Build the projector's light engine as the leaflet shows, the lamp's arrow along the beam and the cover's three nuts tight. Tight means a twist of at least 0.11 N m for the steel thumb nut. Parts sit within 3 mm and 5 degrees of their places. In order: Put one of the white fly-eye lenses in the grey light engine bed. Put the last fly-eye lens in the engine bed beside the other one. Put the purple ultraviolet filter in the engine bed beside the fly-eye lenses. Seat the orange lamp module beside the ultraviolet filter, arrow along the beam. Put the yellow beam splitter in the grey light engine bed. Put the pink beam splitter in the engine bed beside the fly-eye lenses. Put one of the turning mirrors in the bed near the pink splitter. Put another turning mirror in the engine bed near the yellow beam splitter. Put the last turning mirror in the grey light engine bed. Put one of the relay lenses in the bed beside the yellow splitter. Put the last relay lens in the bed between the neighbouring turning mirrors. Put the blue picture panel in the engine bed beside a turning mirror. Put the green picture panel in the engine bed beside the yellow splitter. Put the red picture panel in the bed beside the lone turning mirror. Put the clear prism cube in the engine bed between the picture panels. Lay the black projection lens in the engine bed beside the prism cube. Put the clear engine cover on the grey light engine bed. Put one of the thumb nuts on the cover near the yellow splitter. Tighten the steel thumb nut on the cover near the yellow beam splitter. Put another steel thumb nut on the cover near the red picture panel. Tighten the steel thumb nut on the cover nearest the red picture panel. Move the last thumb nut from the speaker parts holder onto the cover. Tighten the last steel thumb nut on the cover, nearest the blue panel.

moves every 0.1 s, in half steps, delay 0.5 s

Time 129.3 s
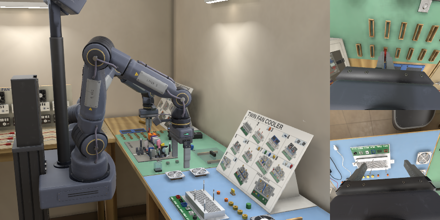C512 R511614556500600500469500595110e443516550 L473646779500600500405500470004e427547730

L505486372497566501500
L505494365500570500500
L503498365500572500500
L505498365498572499500
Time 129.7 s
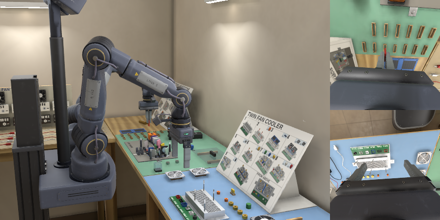C512 R511614556500600500469500595110e443516550 L473631774500600501402500479004e423538724

L506498364497572501500e477478475
L506500364499572502500e482484479
L505500365500570500500
L504500367498570499500
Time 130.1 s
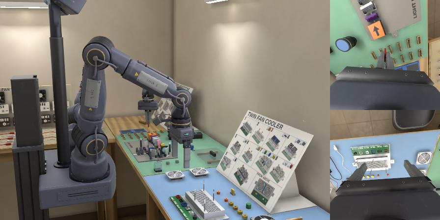C512 R511614556500600500469500595110e443516550 L474629751500600501402500522004e418530717

L503498371497568501500
L503504382499564502500
L503526416500546500500
L502546449498526499500
